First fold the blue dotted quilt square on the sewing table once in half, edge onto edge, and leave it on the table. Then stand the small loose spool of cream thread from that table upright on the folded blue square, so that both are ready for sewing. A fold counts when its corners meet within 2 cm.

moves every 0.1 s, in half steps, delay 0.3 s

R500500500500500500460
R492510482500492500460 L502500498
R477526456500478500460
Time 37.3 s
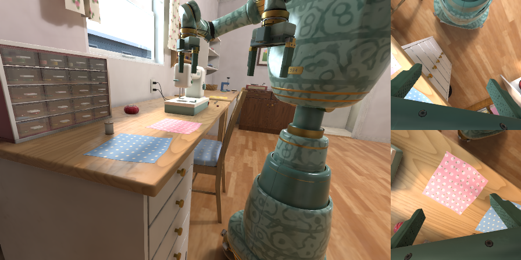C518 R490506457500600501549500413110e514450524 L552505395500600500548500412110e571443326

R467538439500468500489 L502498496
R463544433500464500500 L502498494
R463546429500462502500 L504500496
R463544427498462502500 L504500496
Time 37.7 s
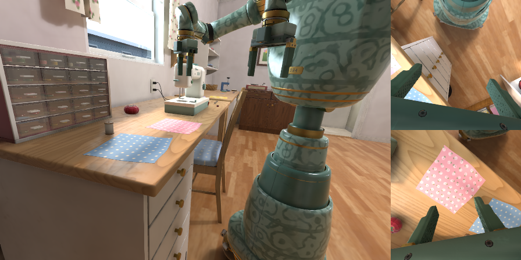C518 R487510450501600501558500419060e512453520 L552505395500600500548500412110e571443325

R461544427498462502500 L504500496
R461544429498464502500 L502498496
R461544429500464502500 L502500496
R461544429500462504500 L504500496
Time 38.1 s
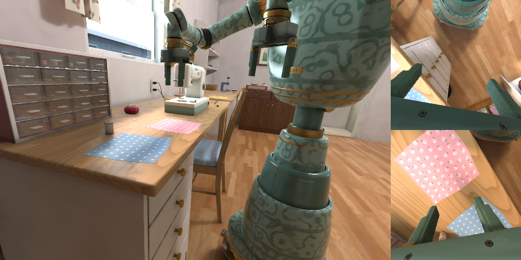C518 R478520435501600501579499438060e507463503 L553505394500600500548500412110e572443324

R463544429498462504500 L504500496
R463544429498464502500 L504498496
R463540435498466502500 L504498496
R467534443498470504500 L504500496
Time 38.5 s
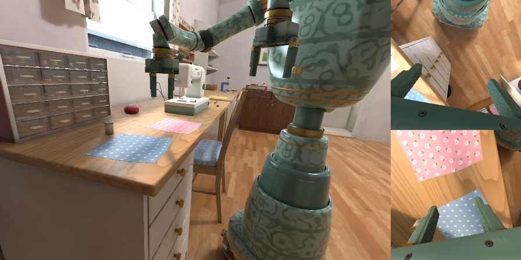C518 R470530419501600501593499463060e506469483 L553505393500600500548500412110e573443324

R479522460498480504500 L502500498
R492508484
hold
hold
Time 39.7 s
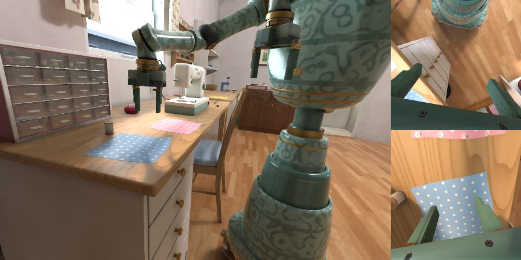C518 R462539405500600500599500487060e508469458 L554506392500600500548500412110e573441323

Re486526514 L500534500e492524498
Re484530514 L500538498502500498500e492538496
Re482532514 L500544500502500496500e492546494
Re482532512 L498546500502500496500e492550496
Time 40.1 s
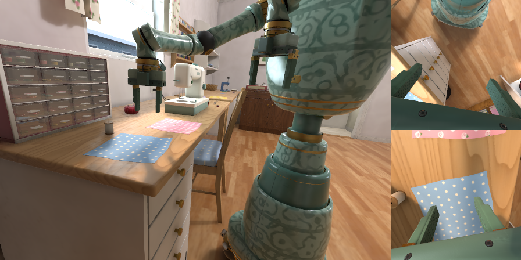C518 R462539405500600500599500487060e506474462 L554512392500600500548500412110e570441323

Re482530512 L498548500e492550494
Re482530510 L500548500502500498500e492552494
Re480528510 L500550500502500496500e492554494
Re480528508 L500550500502500496500e492552494
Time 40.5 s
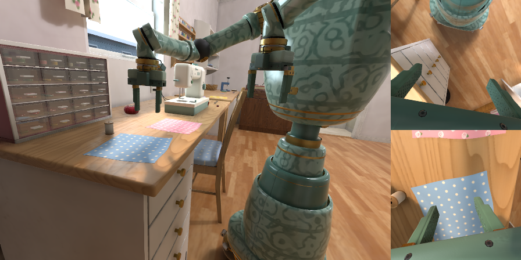C518 R462539405500600500599500487060e502481465 L553523392503600501548500412110e568451322

Re480528508 L500550500502500496500e490552494
Re480526508 L500548500502500496500e490552494
Re480526506 L500544500e490550494
R502500502e480524506 L500542500502500498500e490548494
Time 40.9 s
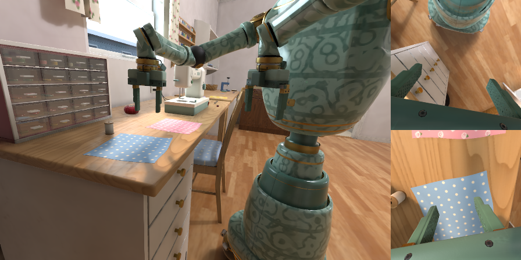C518 R462539405500600500599500487060e498488468 L553534392506600503548500412110e566463321

Re482520504 L500538500502500498500e492542494
Re484516502 L500534500502500496500e492538494
Re486512500 L500528500e494532496
R502502500e490510500 L500524500e496526496
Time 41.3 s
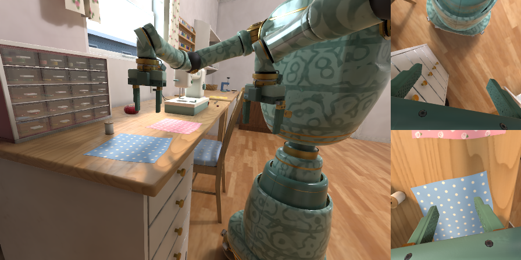C518 R462539405500600500599500487060e494494469 L553544391508600504548500412110e564474320

Re492506500 L500518500502500498500e496520498
L502512500e498514498
L502506500500500500500
R500500500
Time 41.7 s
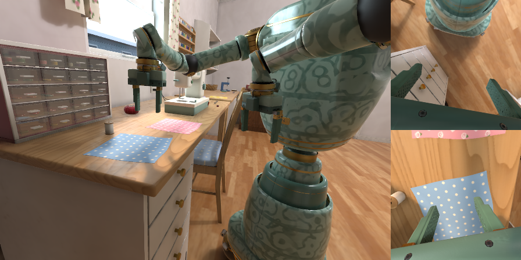C518 R462539405500600500599500487060e491496470 L553550391509599505548500412110e562481319

hold
L500500500
hold
hold
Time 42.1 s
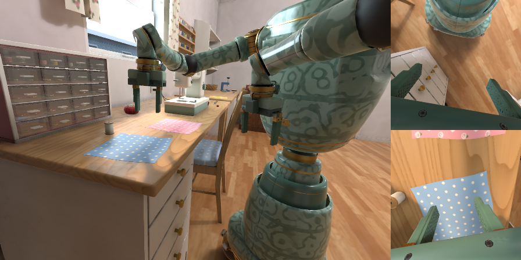C518 R462539405500600500599500487060e490497470 L553552391510599506548500412110e562483319

R496514484
R489536462
R483552444500498500500
R481558438
R483558442
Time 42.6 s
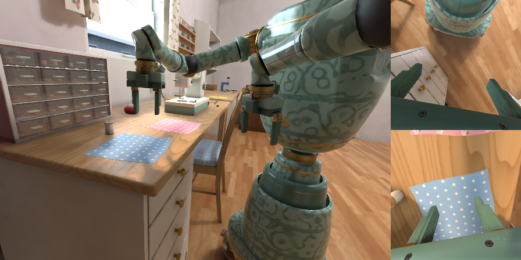C518 R461542403500600500599500487060e490498469 L553552391510599506548500412110e562483319

R487554454
R491548472
R496544486
R498530496
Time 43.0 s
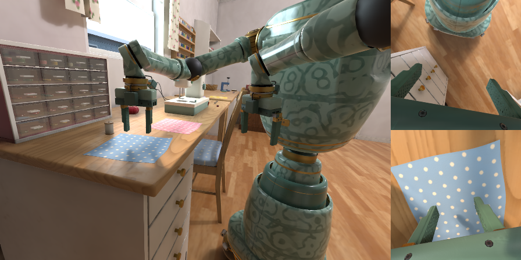C518 R457554390501600500599499488060e494501453 L553552391510599506548500412110e562483319

hold
hold
hold
hold
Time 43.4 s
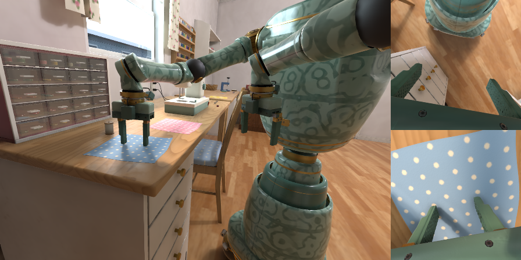C518 R456562388501600500599499488060e497503446 L553552391510599506548500412110e562483319

R502500500
R502504500
R500508500
R500510500
R500498500
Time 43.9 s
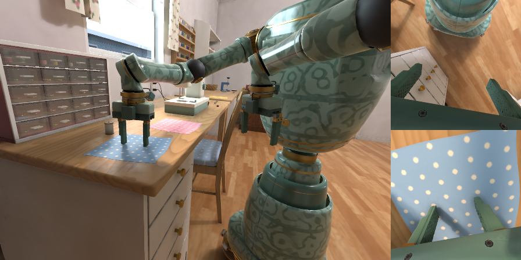C518 R456562387500600500599500488060e497503447 L553552391510599506548500412110e562483319

hold
R500500500
hold
hold
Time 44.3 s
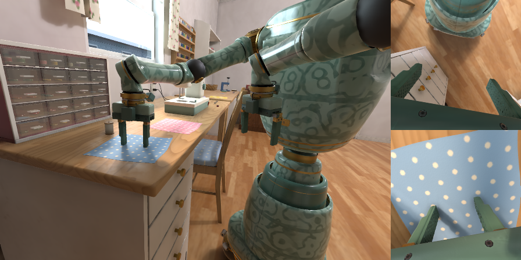C518 R456563387500600500599500488060e498503446 L553552391510599506548500412110e562483319

hold
hold
R502502502
R502506502
R502506502502502500500
hold
R500506502500500500500
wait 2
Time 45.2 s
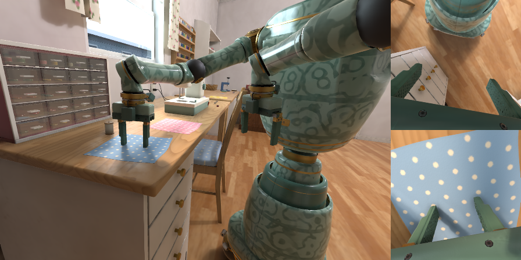C518 R456563387500600500599500488060e498503446 L553552391510599506548500412110e562483319

hold
R500508502500500500490
hold
R498508502500500500490
R498508502502500500490
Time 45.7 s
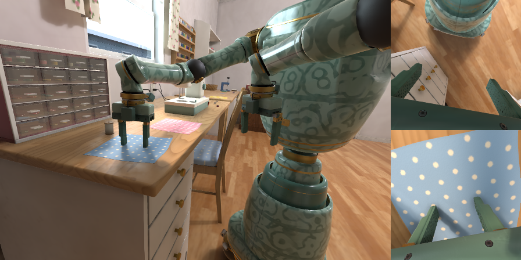C518 R456563387500600500599500488060e498503446 L553552391510599506548500412110e562483319

R498508502502500500490
R498508500500500500490
R498508502500500500490
R498508502500500500490
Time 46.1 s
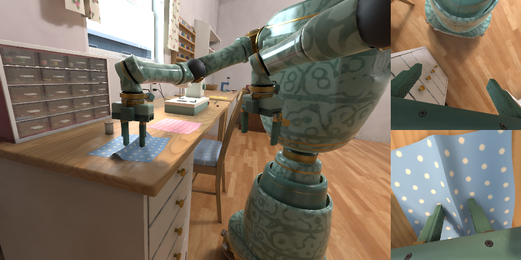C518 R455563388500600500599500488041e498503445 L553552391510599506548500412110e562483319

R498508502500500500490
R498508502500500500490
R498508502500500500491
R498508502500500500494
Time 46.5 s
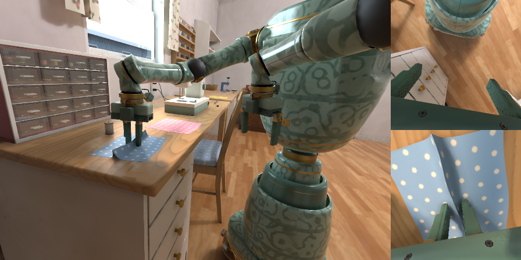C518 R455563388500600500599500488021e498502445 L553552391510599506548500412110e562483319

R498508502500502500495
hold
R498508502500500500500
hold
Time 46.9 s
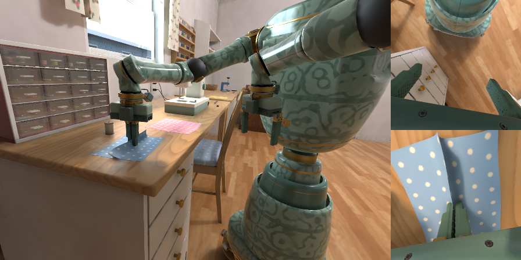C518 R454563388500600500599500488002e498502445 L553552391510599506548500412110e562483319

hold
R504482502500500504500
R508456500500500508500
R516442498500500512500
R524442498502502514500
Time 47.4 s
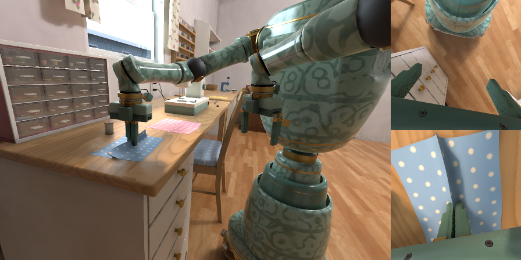C518 R454563388500600500599500488002e498502445 L553552391510599506548500412110e562483319

R536452497502502512500
R546462495502500512500
R556476493502500514500
R562490493502500516500
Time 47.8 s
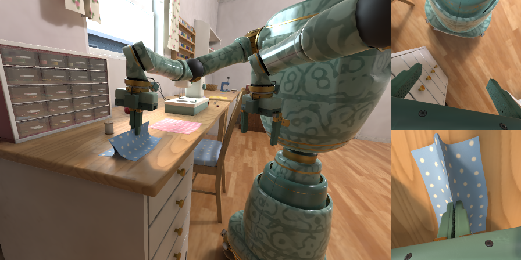C518 R456554387493600501599507488002e495502451 L553552391510599506548500412110e562483319

R564508493504500518500
R562524493504500518500
R560534493502500516500
R552538493502500516500
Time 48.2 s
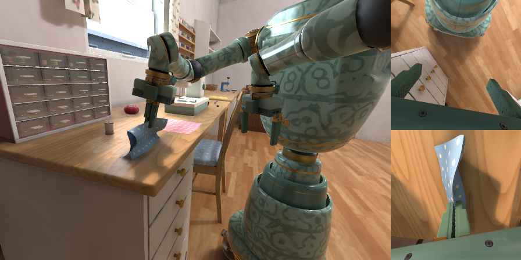C518 R469547386480598502597520487002e495503455 L553552391510599506548500412110e562483319

R544542495502500514500
R534540495502500512500
R526530498502500510500
R518520498500500506500
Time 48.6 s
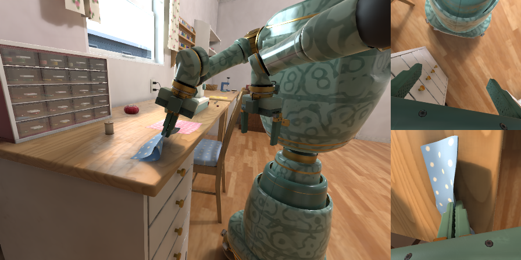C518 R481554384467594504593533488002e498508454 L553552391510599506548500412110e562483319

R510512500
R504504500500500500516
R502496500
R506490500500500500519
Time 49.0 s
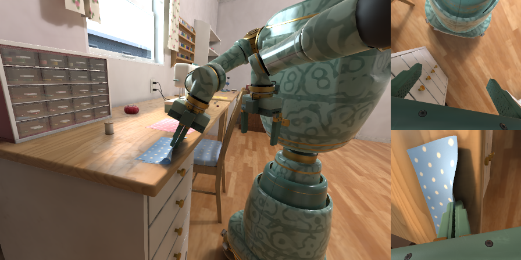C518 R487560384460591505591540489002e501513452 L553552391510599506548500412110e562483319

R516480498500500496500
R524470498500500492510
R526454498498500484500
R518442500498500476521
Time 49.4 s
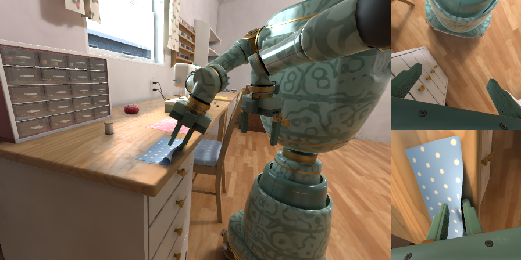C518 R488560383460591505591541488024e501513452 L553552391510599506548500412110e562483319

R498432500497500472500
R478428502495500468525
R462436507495500466500
R456450507497500470500
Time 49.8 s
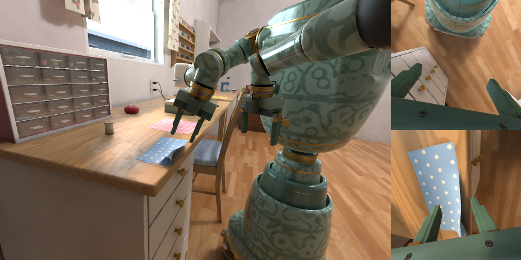C518 R493551383470595504595530488055e499508452 L553552391510599506548500412110e562483319

R472472505498500482500
hold
hold
hold
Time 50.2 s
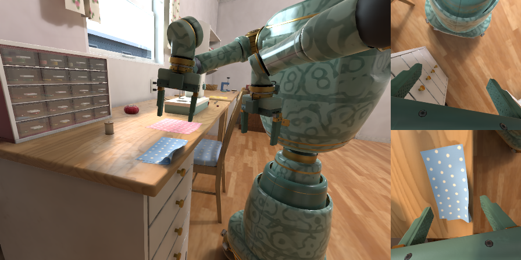C518 R485537384494600501599506488080e493499453 L553552391510599506548500412110e562483319

R490514480500500500460
R479526458500500498460
R473534445500500498460
R473540441500500498481
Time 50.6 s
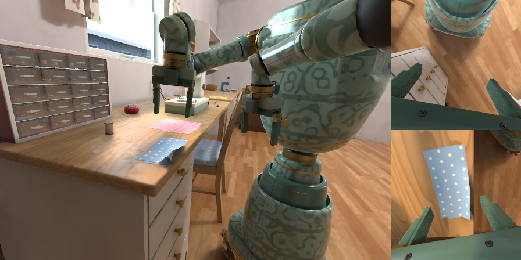C518 R484536384496600500599504488080e493498454 L553552391510599506548500412110e562483319

R477544446
R483546454498500500500
R495546470498500500500
R506544488
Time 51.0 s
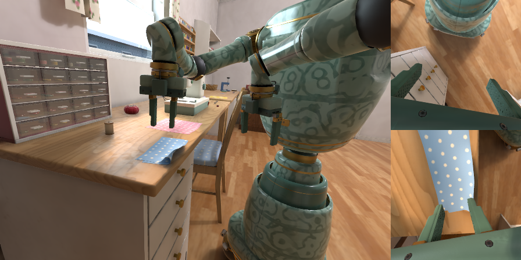C518 R479544373499600501599501488032e498500441 L553552391510599506548500412110e562483319

R512536496
R514526498
R518522498
R520520498
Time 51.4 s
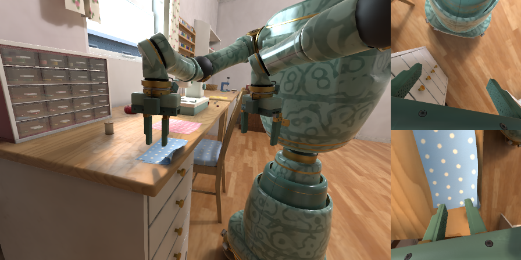C518 R477554366500600501599500487030e504502433 L553552391510599506548500412110e562483319

R522518498
R524516498
R522512498
R518508500
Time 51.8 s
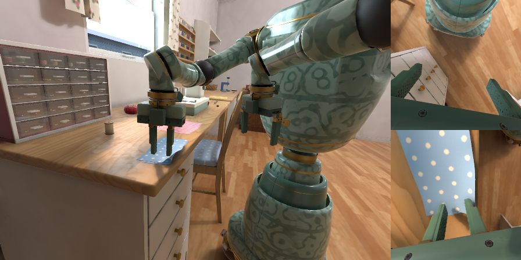C518 R481559366500600500599500487030e505505434 L553552391510599506548500412110e562483319

R510504500
R504496500
R502474500
R498450500500500500520
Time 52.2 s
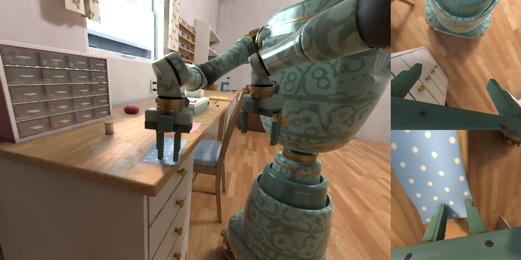C518 R486562365499600500599501488030e507508434 L553552391510599506548500412110e562483319

R490432502
R482424506500500498537
R474432520
R471450535
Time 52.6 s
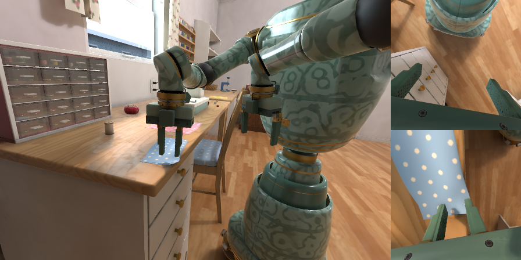C518 R486557365499600500599501487033e505506434 L553552391510599506548500412110e562483319

R480472526
R494492510
hold
R500500500
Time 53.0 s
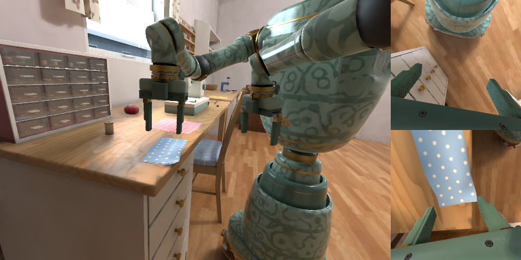C518 R480543369500600500599500488070e500500438 L553552391510599506548500412110e562483319

R496500504500502502503
R474500520498510502500
R451504541494518502500e487514540
R433506555490522504500e485518552
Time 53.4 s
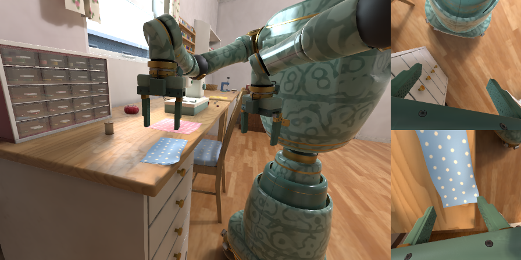C518 R480542370500600500599500487070e499499439 L553552391510599506548500412110e562483319

R425504561490524506500
R423504561490526506500
R423506563490528506500
R421506564490528504500
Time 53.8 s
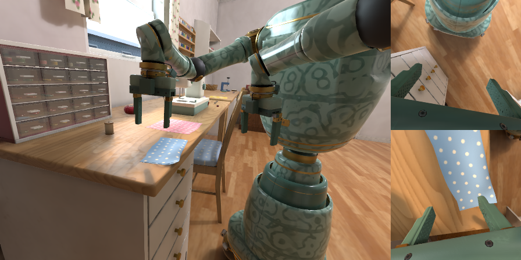C518 R470543378498600496597501476073e497502446 L553552391510599506548500412110e562483319

R421504564490526504500
R421504564490526506500
R423504561490526506500
R425504561490526506500
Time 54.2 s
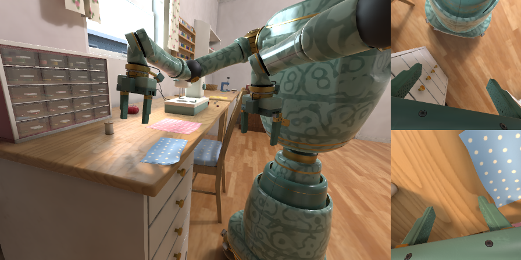C518 R453544392493599490590502456073e494503458 L553552391510599506548500412110e562483319

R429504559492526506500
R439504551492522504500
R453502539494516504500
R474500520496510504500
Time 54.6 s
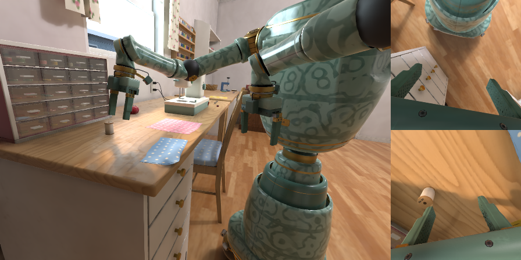C518 R435545406486598484579501439073e492502466 L553552391510599506548500412110e562483319

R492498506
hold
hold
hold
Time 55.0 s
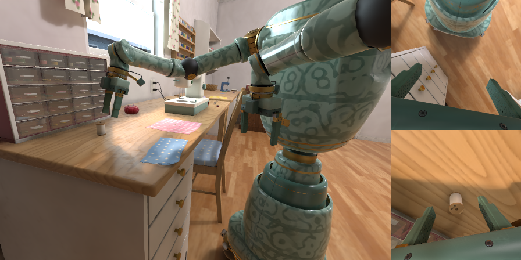C518 R425546414482597482571500429073e492500469 L553552391510599506548500412110e562483319

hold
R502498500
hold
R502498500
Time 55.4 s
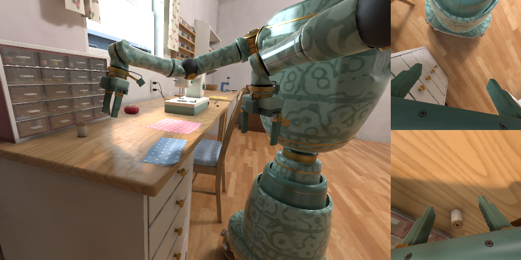C518 R425546414481597482571500429073e492500469 L553552391510599506548500412110e562483319

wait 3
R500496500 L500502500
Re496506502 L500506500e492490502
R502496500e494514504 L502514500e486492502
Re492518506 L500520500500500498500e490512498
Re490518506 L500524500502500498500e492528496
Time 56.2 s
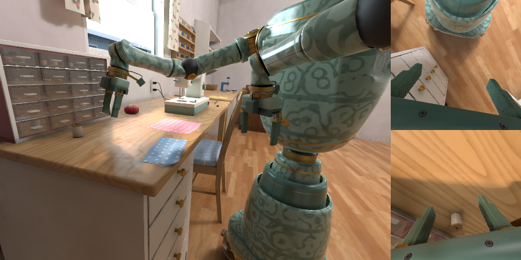C518 R425546414481597482571501429073e492500469 L553552391510599506548500412110e562483319

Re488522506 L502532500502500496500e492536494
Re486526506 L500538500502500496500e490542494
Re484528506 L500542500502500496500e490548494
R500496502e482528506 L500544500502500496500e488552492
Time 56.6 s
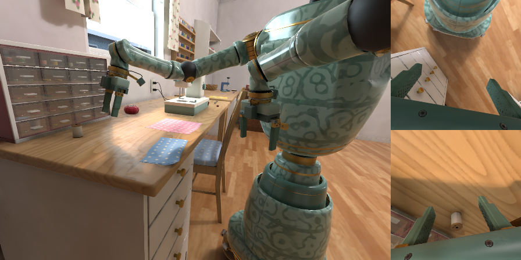C518 R425546414481597482571501429073e490504470 L553556391511599506548500412110e560485318

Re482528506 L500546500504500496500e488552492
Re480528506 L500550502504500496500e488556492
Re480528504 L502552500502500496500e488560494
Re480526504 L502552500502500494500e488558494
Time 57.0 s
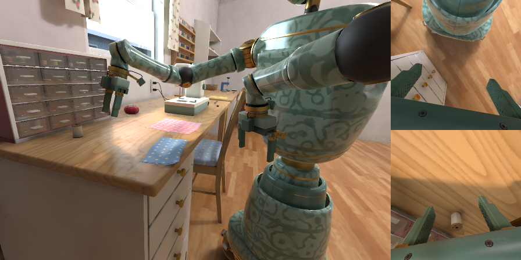C518 R425546414481597482571501429073e487510472 L552566391515599508548500412110e558496317

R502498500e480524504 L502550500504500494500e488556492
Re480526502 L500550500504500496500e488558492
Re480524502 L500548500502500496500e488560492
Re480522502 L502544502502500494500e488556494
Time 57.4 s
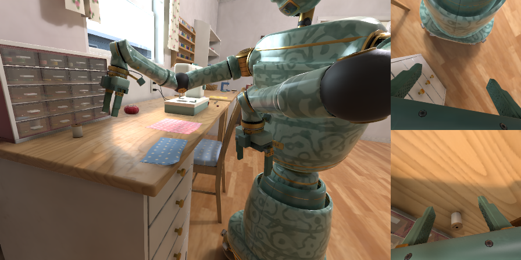C518 R425546414481597482570501429073e482517474 L553578391519598510548500412110e555509316

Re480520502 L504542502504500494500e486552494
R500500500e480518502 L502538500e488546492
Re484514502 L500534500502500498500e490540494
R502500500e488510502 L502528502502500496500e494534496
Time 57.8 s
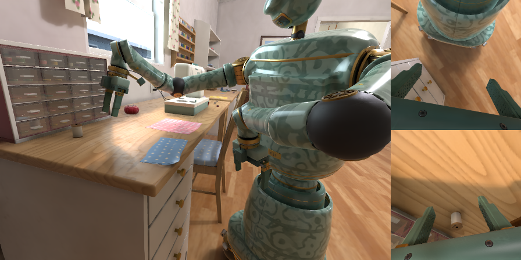C518 R425546414481597482571501429073e478522475 L553589391523597512548500412110e552522314

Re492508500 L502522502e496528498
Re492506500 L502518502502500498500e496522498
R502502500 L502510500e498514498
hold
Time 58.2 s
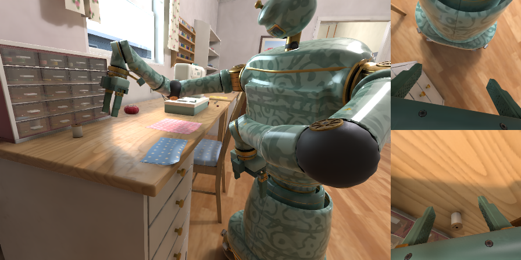C518 R425546414481597482570501429073e474526475 L553596391526596514548500412110e550531313

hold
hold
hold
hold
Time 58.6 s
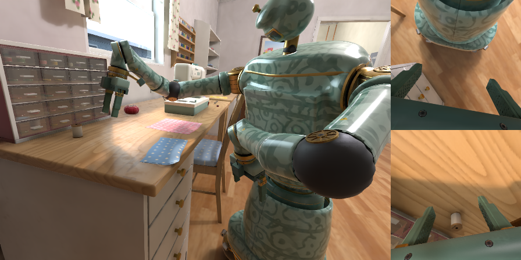C518 R425546414481597482571501429073e473527476 L553599391526595515548501412110e549534312

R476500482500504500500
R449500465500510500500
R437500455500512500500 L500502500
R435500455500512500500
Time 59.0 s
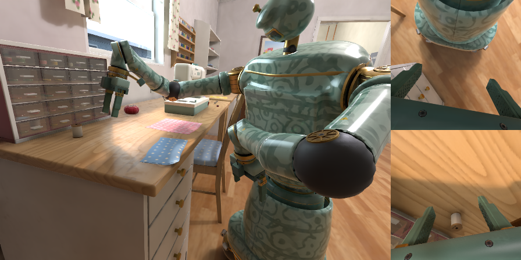C518 R425546414481597482571501429073e473527476 L553599391526595515548501412110e550534312

R443500459500512502500
R453500467500510502500
R474498480
hold
